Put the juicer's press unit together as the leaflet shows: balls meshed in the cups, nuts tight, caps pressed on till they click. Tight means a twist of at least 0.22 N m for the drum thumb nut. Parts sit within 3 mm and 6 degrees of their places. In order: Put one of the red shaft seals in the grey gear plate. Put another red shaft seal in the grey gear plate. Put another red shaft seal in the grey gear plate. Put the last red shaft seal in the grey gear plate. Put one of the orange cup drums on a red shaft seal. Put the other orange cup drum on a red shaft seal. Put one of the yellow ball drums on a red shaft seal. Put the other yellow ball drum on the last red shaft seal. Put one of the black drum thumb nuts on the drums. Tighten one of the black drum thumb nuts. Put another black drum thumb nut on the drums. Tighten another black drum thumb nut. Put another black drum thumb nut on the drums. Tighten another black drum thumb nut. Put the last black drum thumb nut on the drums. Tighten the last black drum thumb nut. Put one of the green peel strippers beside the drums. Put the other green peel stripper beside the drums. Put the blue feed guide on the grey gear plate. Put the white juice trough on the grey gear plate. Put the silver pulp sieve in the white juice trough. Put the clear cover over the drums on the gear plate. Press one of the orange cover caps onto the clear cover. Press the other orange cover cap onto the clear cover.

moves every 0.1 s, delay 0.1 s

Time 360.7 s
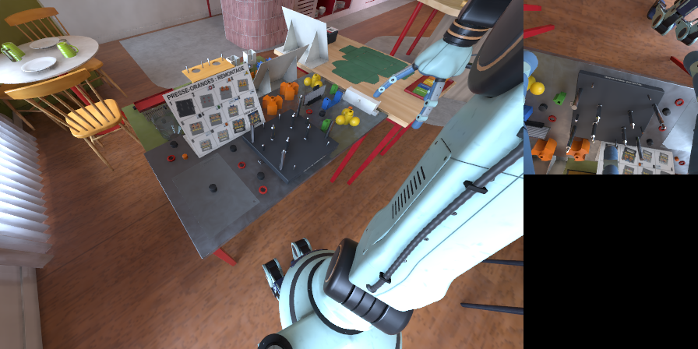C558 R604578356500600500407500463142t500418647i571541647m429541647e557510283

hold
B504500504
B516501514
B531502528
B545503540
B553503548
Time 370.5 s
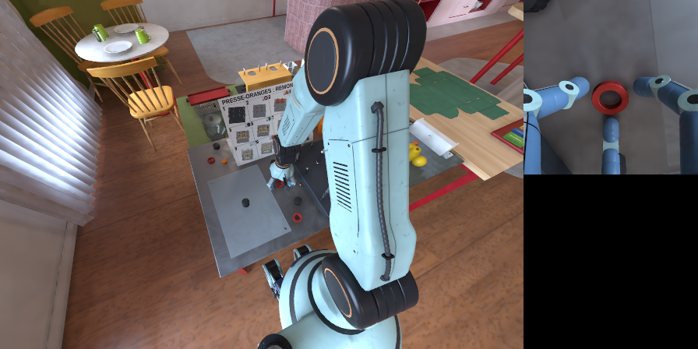C558 R521669345500600500408500539048t500468647i528517646m472516646e530528310

Rt500505500i496498500m504498500
Rt500505500i496498500m504498500
Rt500505500i496498500m504498500
Rt500505500i496498500m504498500
Rt500501500i500499500m500499500
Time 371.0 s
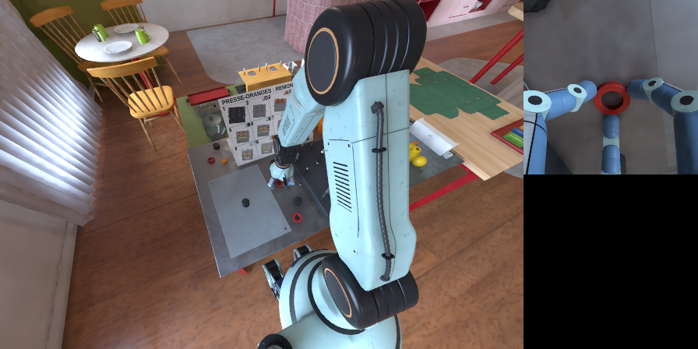C558 R521669345500600500408500539035t500476647i523513646m478513647e530528310

Rt500504498i496497498m504497498
Rt500507496i492495496m508495496
Rt500508497i490495496m510494496
hold
hold
R500495500t500508497i490494496m510494496
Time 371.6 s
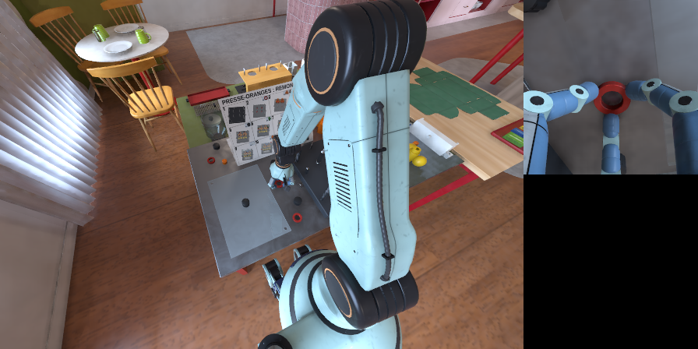C558 R521669345500600500408500539032t500477646i521513646m479512646e530528310

R500490500t500509496m511493495
R501484499i489493495
R501478499500499500500
R502472500500495500500
R503466500499492500500
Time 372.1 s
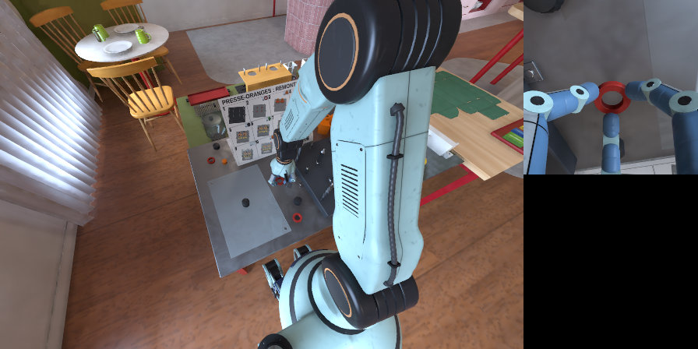C558 R521661345500600500407500537031t500478646i521512646m479512646e532523305

R504461500499491500500
R504456499500490500500
R504456498500489500500t500505498i493496497m507496497
R506457499499488500500t500504499i495497499m505497498
R513460501499487500500
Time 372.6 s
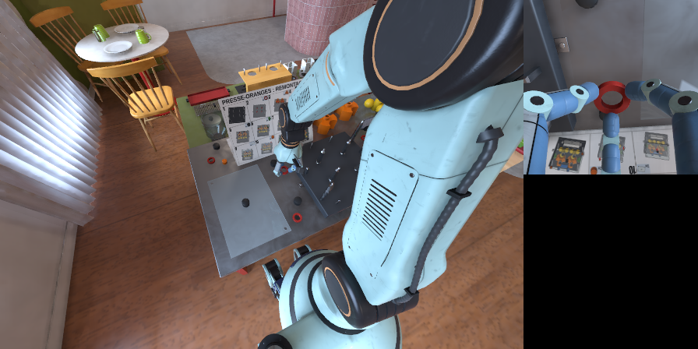C558 R524638344500600500402500518031t500478646i521512646m479512646e538513288

R521466502500486500500
R532478502500487499500
R541489501499488499500
R546496502499488499500
R545500502500488500500
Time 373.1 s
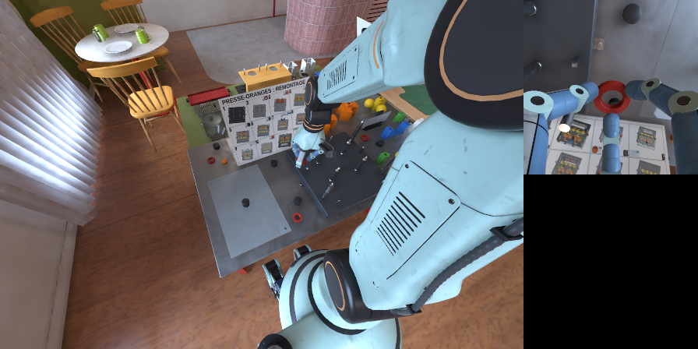C558 R540625345499600500400499494032t500477647i522512647m479513646e543508277

R546501501500489499500
R545501501500489499500
R546501502500489499500
R546502502500489499500t500505498i494497497
R540506501500490499500
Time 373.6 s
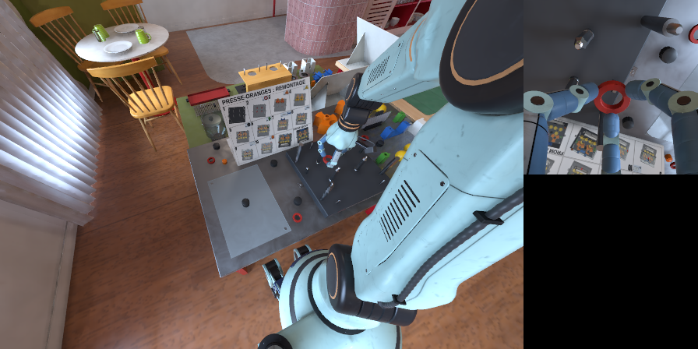C558 R565625345499600499404499472032t500477647i522512647m479513646e547509279

R531511500500493499500
R520517501500496499500m505496498
R510521501500498499500
R503519500
R500513500
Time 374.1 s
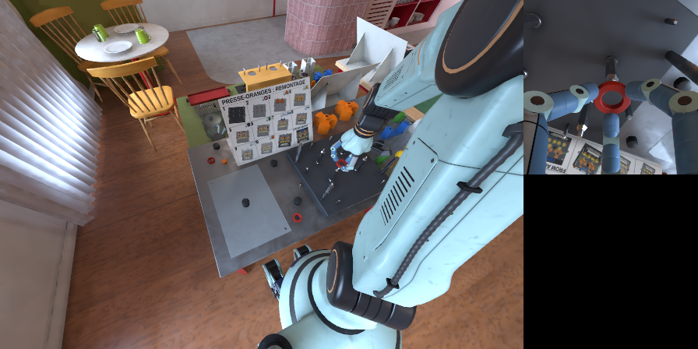C558 R577633345499600499407499463032t500478646i521513646m479512646e552511286

R499506500
hold
R500500500
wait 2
R500502500
R500505499
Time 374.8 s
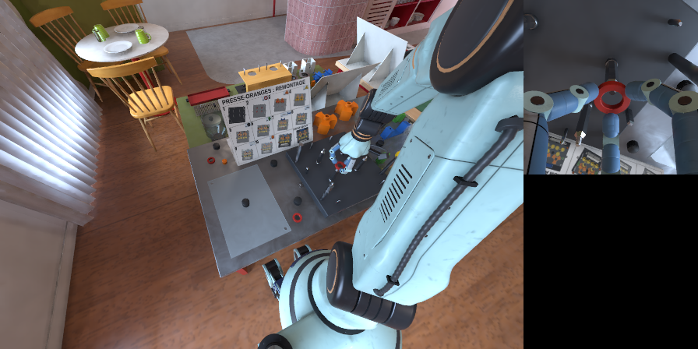C558 R577635346500600499407500463032t500478646i521513646m479512646e552512288

R500506499501500500500
R500505500
R500505500
R499506500
R499506500
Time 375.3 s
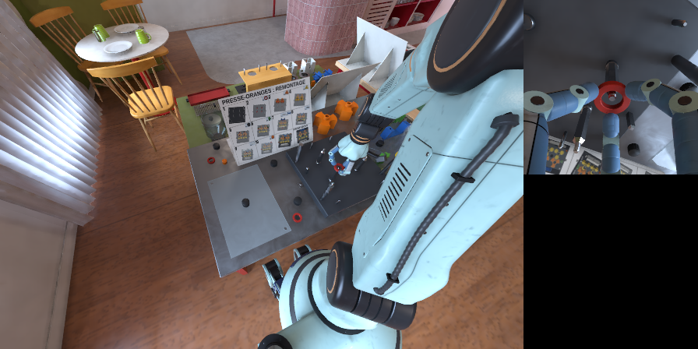C558 R577638345500600500407500463032t500478646i521513646m479512646e553513290

R500505499
R500505499
R500506500
R500506501
R500505500
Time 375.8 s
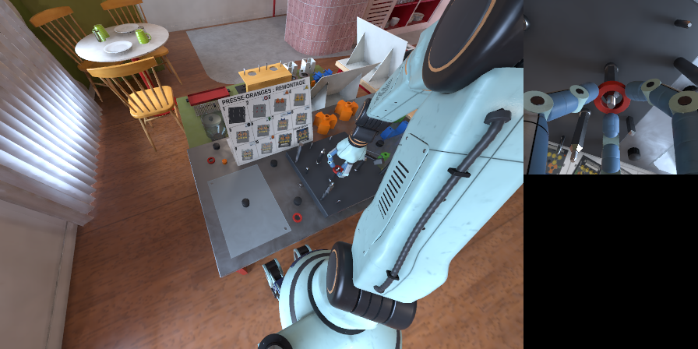C558 R577641345500600500407500463031t500478646i521513646m479512646e553514292

R500505500
R500505500
R500506500
R500506500
R500505501500499500500
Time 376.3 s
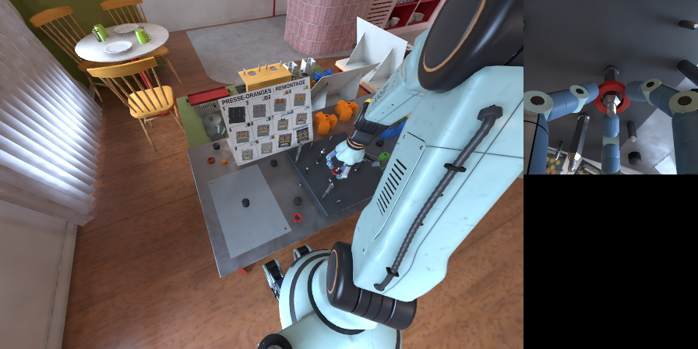C558 R577645345500600500407500463031t500478646i521513646m479512646e554515294

R500505501
R500506500
R500506499
R500506500
R500506500
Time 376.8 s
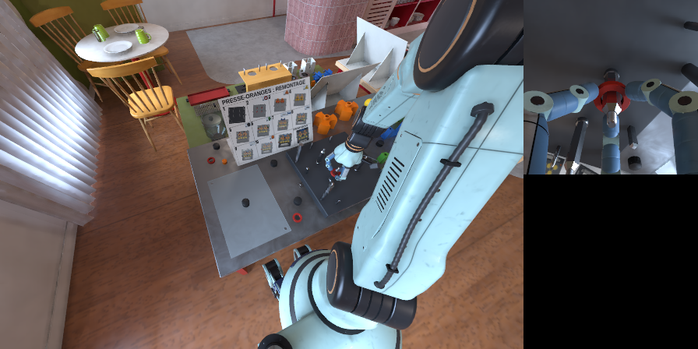C558 R577648345500600500408500462031t500478646i521513646m479512646e555516296

R500505500
R500505499
R500506499
R499506500
R499506500
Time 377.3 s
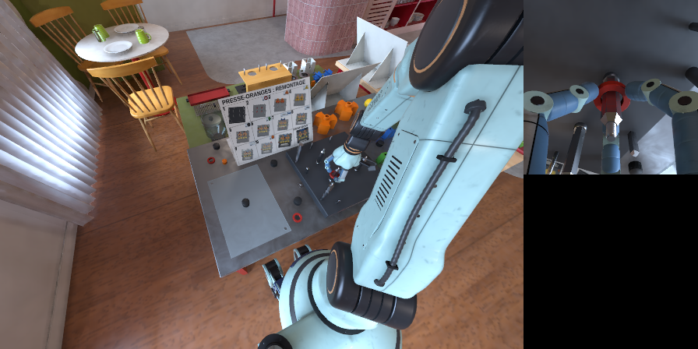C558 R577651345500600500408500462031t500478646i521513646m479512646e555518298

R500506500
R500506499m506497498
R500506499
R500506500
R500506500
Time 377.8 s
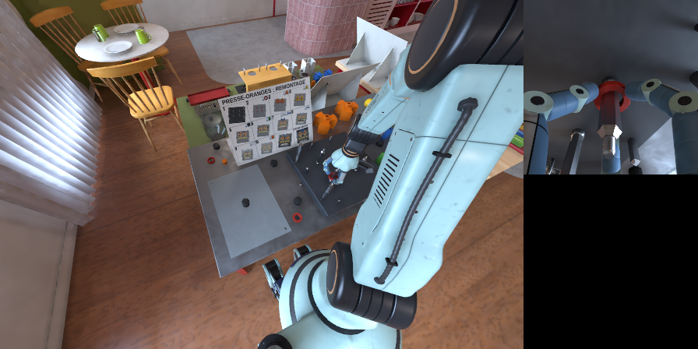C558 R577654345500600500408500462031t500478646i521513646m479513646e556519301

R500505500
R500505500
R500505500
R500505500
R500504500
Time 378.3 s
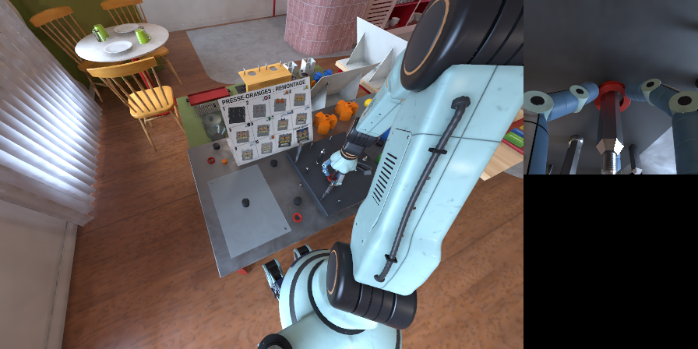C558 R577657345500600500408500462031t500478646i521513646m479513646e557521303

R500503500
R501502500
R501502500
R500502501
R500502500
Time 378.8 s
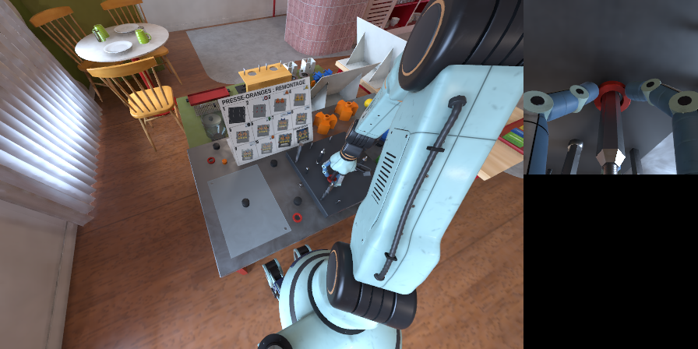C558 R577659345500600500408500462031t500478646i521513646m479513646e557521304

R500502500
R500502500
R500500500t500505498i496497499m505496498
Rt500506498i494497499m506496498
Rt500507498i493496498m507495497
